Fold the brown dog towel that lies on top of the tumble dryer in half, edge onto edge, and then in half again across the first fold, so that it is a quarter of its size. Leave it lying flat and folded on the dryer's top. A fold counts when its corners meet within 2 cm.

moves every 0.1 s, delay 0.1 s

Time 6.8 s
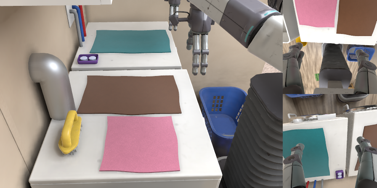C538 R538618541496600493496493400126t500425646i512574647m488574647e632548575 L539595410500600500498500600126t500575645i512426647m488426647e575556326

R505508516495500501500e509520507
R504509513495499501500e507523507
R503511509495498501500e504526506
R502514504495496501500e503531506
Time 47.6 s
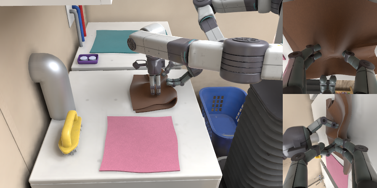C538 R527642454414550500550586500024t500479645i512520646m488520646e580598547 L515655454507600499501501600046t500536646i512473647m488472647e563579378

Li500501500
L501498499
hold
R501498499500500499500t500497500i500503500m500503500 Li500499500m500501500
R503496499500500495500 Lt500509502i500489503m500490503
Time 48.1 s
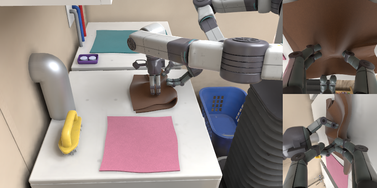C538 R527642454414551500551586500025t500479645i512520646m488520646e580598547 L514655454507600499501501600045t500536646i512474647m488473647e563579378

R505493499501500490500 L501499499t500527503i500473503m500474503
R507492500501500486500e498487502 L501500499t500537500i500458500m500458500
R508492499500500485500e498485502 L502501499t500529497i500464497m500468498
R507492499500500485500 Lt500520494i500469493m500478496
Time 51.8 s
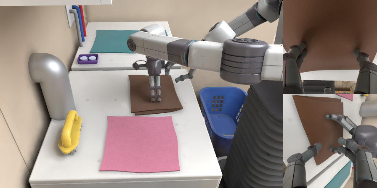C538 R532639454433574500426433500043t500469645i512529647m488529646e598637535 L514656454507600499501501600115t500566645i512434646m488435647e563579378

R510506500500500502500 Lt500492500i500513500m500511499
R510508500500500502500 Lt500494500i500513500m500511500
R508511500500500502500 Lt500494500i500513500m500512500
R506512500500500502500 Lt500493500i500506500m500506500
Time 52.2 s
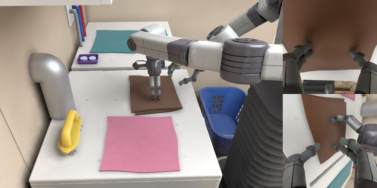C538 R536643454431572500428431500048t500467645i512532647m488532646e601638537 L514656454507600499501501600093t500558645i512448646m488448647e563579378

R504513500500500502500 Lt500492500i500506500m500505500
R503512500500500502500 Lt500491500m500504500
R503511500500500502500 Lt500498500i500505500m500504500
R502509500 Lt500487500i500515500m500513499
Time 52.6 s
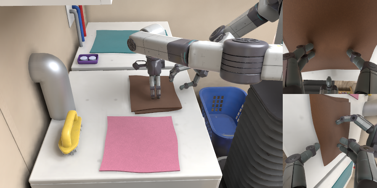C538 R537649454429570500430429500048t500467645i512532647m488532646e606639539 L514656454507600499501501600080t500550645i512452646m488455647e563579378

R501508500500500501500e502497504 Lt500475498i500524498m500521498
R501507499 Lt500472496i500525497m500522497
L501498499t500480496i500520497m500517497
Lt500506502i500494502m500492502
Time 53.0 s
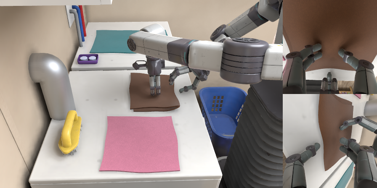C538 R537653454428570500430428500048t500467645i512532647m488532646e607638541 L514656454507600499501501600033t500526643i512475644m488476644e563579378

Lt500518503i500482503m500481503
Lt500520502i500479502m500478502
Li500485500m500487500
Lt500506500i500489500
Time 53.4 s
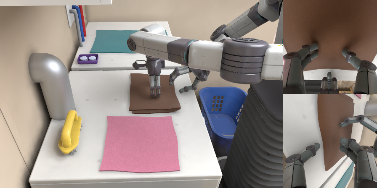C538 R537653454428570500430428500048t500467645i512532647m488532646e607638541 L514656454507600499501501600064t500541645i512461647m488460647e563579378

Li500492499
hold
Li500497500
L501498499t500504500i500495500m500496500
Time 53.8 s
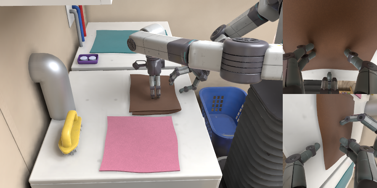C538 R537653454428570500430428500048t500467645i512532647m488532646e607638541 L514656454507600499501501600073t500545645i512453646m488456646e563579378

L501496499t500510500i500492500m500490500
L501495499t500515500i500486500m500485500
Lt500515500i500486500m500483500
L502497499t500517500i500487500m500485500
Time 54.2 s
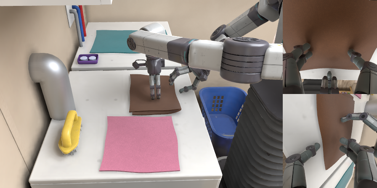C538 R537653454428570500430428500048t500467645i512532647m488532646e607638541 L514655454507600499501501600097t500557646i512441646m488444647e563579378

Lt500514500i500488500m500488500
L501498499i500491500m500490500
Lt500504500m500493500
Lt500503500m500497500
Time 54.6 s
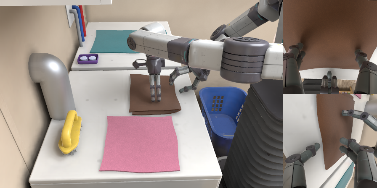C538 R537653454428570500430428500048t500467645i512532647m488532646e607638541 L514655454507600499501501600126t500573646i512427646m488428647e563579378

hold
hold
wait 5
L501500499
L501501499
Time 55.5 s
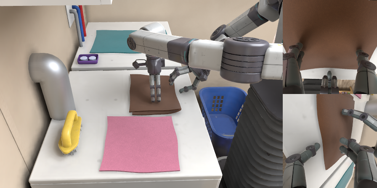C538 R537653454428570500430428500048t500467645i512532647m488532646e607638541 L514655454507600499501501600126t500575646i512426646m488426647e563579378

L501502499
L501502499
L502503499
L502503499
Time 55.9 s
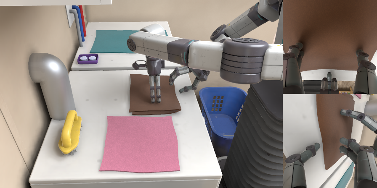C538 R537653454428570500430428500048t500467645i512532647m488532646e607638541 L514656454507600499501501600126t500575646i512426646m488426647e563579378

L501503499
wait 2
Lt500499500
Lt500498500i500502501m500501500
Lt500493500i500508500m500507500
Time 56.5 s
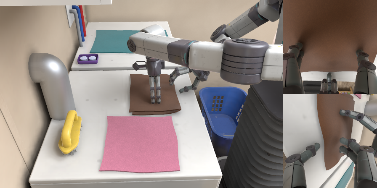C538 R538653454428570500430428500048t500467645i512532647m488532646e607638541 L514657454507600499501501600126t500575645i512426646m488426646e563580379

L501503498t500487500i500513500m500512500
Lt500487501i500513501m500512500
Lt500488501i500515501m500512500
Lt500490501i500515501m500513500
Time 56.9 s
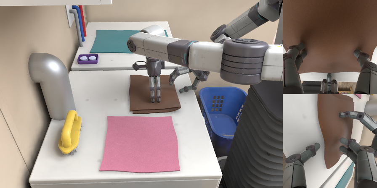C538 R538653454428570500430428500048t500467645i512532647m488532646e607638541 L514657454507600499501501600115t500567645i512434645m488436646e563580379

Lt500491501i500515501m500513501
Lt500504501i500515501m500514501
Li500515502m500514501
Li500515501m500513500
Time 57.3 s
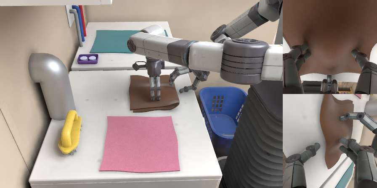C538 R538653454428570500430428500048t500467645i512532647m488532646e607638541 L514657454507600499501501600104t500565645i512442645m488445646e563580379

Li500514501m500512500
Lt500491501i500503501m500501500
L502502501t500484502i500506501m500504501
Lt500479502i500510500m500509500
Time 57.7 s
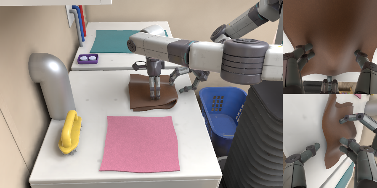C538 R538653454428570500430428500048t500467645i512532647m488532646e607638541 L514657454507600499501501600101t500570645i512450646m488453646e563580379

Lt500481502i500513500m500511500
Lt500484501i500513500m500511499
Lt500485500i500513500m500511499
Lt500486499i500513499m500510499
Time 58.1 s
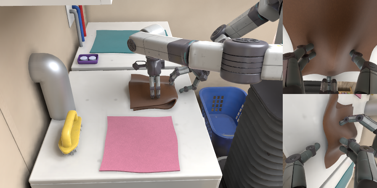C538 R538653455428570500430428500048t500467645i512532647m488532646e607638541 L514657454507600499501501600081t500555646i512454646m488459646e563580379

Lt500487499i500514499m500509499
Lt500487499i500515499m500508499
Lt500488499i500515499m500508499
Lt500489499i500515499m500507499
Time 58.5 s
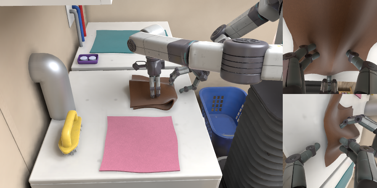C538 R538653454428570500430428500048t500467645i512532647m488532646e607638541 L514657454507600499501501600064t500546645i512460646m488468645e563580379

Lt500493500i500512500m500505500
Lt500496500m500503501
Lt500498500
Lt500499500i500508500m500501501
hold
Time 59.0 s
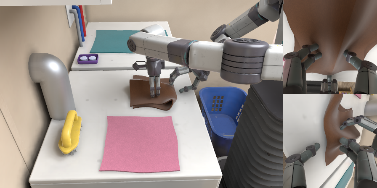C538 R538653454428570500430428500048t500467645i512532647m488532646e607638541 L514657454507600498501502600054t500541645i512465646m488474646e563580379

Lt500499500i500507500m500499500
Lt500500501
Lt500497500i500508499m500501500
L502501499t500493500i500511499m500504500
L502500499t500492499m500505499
L501499500t500492499i500511499
L501498500t500493499i500511499m500505499
L502497500t500494500i500510499m500505500
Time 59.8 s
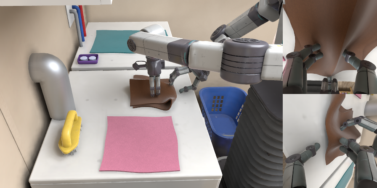C538 R537653454428570500430428500048t500467645i512532647m488532646e607638541 L514656454507600498501502600045t500536645i512470646m488477645e563579378

L502496499t500494500i500509499m500505500
L501496499t500494500i500508499m500505500
L501496499t500494499i500507499m500505499
L501496499t500494499i500506499m500506499
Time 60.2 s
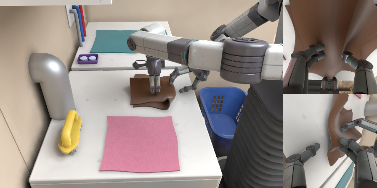C538 R537653454428570500430428500048t500467645i512532647m488532646e607638541 L514656454507600499501501600030t500529645i512481645m488482645e563579378

Lt500495499i500505499m500506499
L501497499i500504500
L502497499t500496500i500504500m500504500
Lm500504500
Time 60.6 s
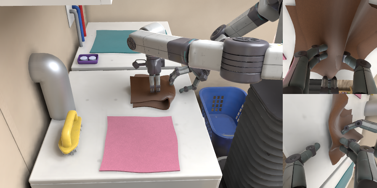C538 R537653454428570500430428500048t500467645i512532647m488532646e607638541 L514655454507600499501501600018t500523644i512487645m488488645e563579378

L501498499t500496500i500503500m500504500
Lt500496499i500503500m500505499
Lt500496499i500503500m500505499
Lt500496499i500503500m500505499
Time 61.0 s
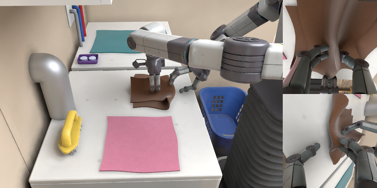C538 R537653454428570500430428500048t500467645i512532647m488532646e607638541 L514654454507600499501501600012t500520644i512491645m488491645e563578378

Lm500505499
Lt500496499i500503499
Lm500506498
Lt500496499i500503499
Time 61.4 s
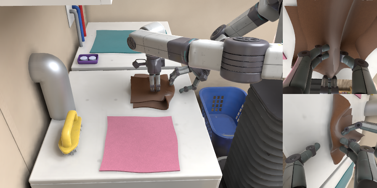C538 R537653454428570500430428500048t500467645i512532647m488532646e607638541 L514654454507600499501501600009t500518644i512493645m488492646e563578378

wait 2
Lt500496499
hold
R501498499500500501500t500495500i500505500m500506500
R501496499500500503500t500489500i500513500m500511500 Li500503499m500506498
R501494499500500505500t500489500i500514500m500513500
R501494500500500506500i500508500m500508500 Lt500496499
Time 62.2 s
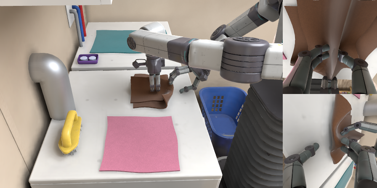C538 R537652454427568500432427500058t500462645i512537647m488537646e608638541 L514655454507600499501501600007t500518644i512494645m488493646e563578378

R501495500500499507500i500502500m500503500
R501495499500500507500i500499500
R500495499500500507500
R498496498500500506500
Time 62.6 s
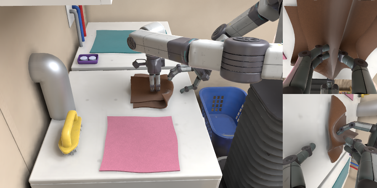C538 R537650455421561500439421500072t500455645i512545647m488544646e609638542 L514654454507600499501501600007t500518644i512494645m488493646e563579378

R496497499500500504500
R493498499
R490499499
R490500498
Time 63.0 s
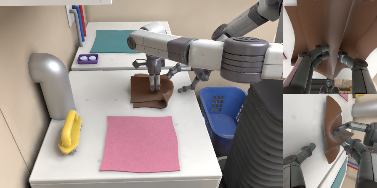C538 R535649455417556500444417500072t500455645i512544647m488544646e609638543 L514654454507600499501501600007t500518644i512494645m488493646e563579378

R491500499
R492499499
R494499499
R496499499e495497500
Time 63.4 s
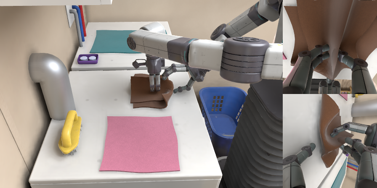C538 R530649454417556500444417500072t500455645i512544647m488544646e608638542 L514655454507600499501501600007t500518644i512494645m488493646e563579378

hold
R500499499
hold
hold
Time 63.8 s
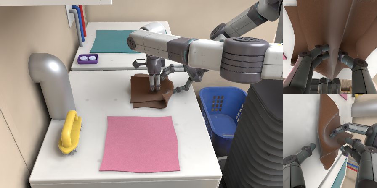C538 R529650454417556500444417500072t500455645i512544647m488544646e607637542 L514655454507600499501501600007t500518644i512494645m488493646e563579378

R500498500500500501500t500502500i500498500m500498500
R498498500500500502500t500503500 L501500499t500503501i500494502m500496501
R498499500500500503500t500508500i500494500m500494500 L501502499t500518502i500475503m500476502
R498499499t500502500i500499500m500498500 L501503500t500529501i500467502m500467502
R498499499t500499500m500501500 L501503500t500526501i500466500m500466500
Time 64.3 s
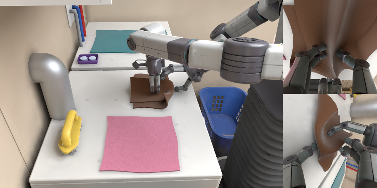C538 R528650455416554500446416500064t500460645i512541647m488540646e607637542 L514655454507600499501501600030t500528646i512480648m488481648e563579378

R498498499501500501500i500501500m500502500 L502503500t500516499i500475498m500477498
Rm500501500 L502503499i500481498m500483498
R501499499500500500500 L501503498i500486498m500488498
Lt500504500i500489498m500491498
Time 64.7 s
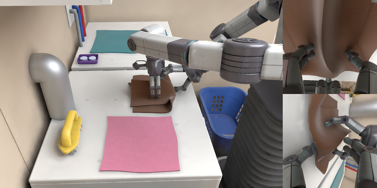C538 R527650455415553500447415500067t500458645i512541647m488542646e607637542 L514657455507600499501501600077t500547645i512453646m488453646e563580379

Li500491499m500494499
Lt500504500m500497500
Lt500504500m500499500
Lt500504500i500496500m500501500
Lt500499500i500503501m500504501
Lt500495500i500507501m500507501
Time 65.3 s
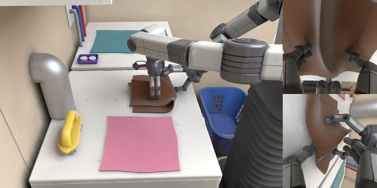C538 R527650454415553500447415500067t500458645i512541647m488542646e607637542 L514657454507600499501501600083t500548645i512448645m488447645e563580379

Lt500490500i500511501m500510501
L501501498t500488500i500511501m500510501
Lt500492500
Lt500494500i500509500m500507500
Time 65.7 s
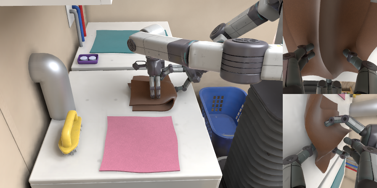C538 R527650454415553500447415500067t500458645i512541647m488542646e607637542 L514657454507600499501501600067t500539645i512455646m488456647e563580379

hold
Lt500497500i500506500
hold
Lt500498500
Lt500499500m500502500
R501498499500500501500t500503500i500497500m500497500 Li500503500
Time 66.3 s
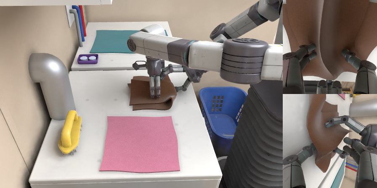C538 R527650455415553500447415500067t500458645i512541647m488542646e607637542 L514657454507600498501501600063t500538645i512459646m488459647e563580379

R503497500500500504500t500509500i500492500m500492500 Lm500501500
R506497501500500508500t500501500i500499500m500499500 Lt500499500
R509496501500500511500t500508499i500494499m500494499 Lt500501500
R510496501500500513500t500502500i500498500m500498500
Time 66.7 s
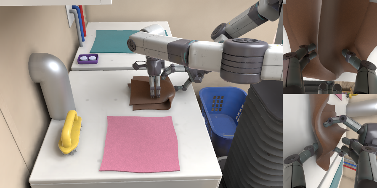C538 R529649455411546500454411500059t500462645i512537647m488538647e608637543 L514657454507600498501501600063t500539645i512459646m488459647e563580379

R508496502500500514500t500505500i500495500m500495500
R507497501500500514500t500504500i500495500m500496500e506498507
R506498501500500512500m500495500
R505499501500500510500t500510498i500492499m500493499
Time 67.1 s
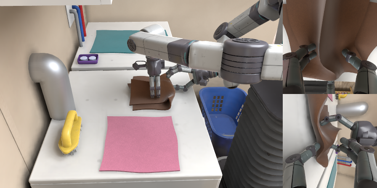C538 R532647456404528500472404500048t500468645i512532646m488532646e612637546 L514657454507600498501501600063t500539645i512459646m488459646e563580379

R504500500500500507500t500501500i500499500m500499500
R502500499500500504500m500500501
hold
hold
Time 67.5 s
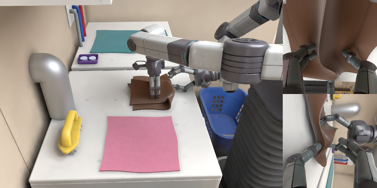C538 R533647456402519500481402500043t500470645i512529646m488530647e614637547 L514657454507600498501501600063t500539645i512459646m488459646e563580379

R501499499
hold
Li500502500
Lt500509503i500494503m500493502
L502500500t500524503i500483503m500478502
L502499500t500533500i500470501m500473501
Lt500528497i500474498m500478498
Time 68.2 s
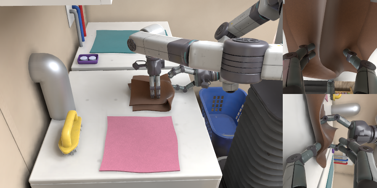C538 R533648456402519500481402500044t500469645i512530646m488530647e614637547 L514656454507600499501501600077t500547648i512453648m488451649e563579379

L501502499t500521495i500475495m500482496
Lt500517493i500482494m500491498
L501500500t500513494i500487495m500496499
Lt500506497
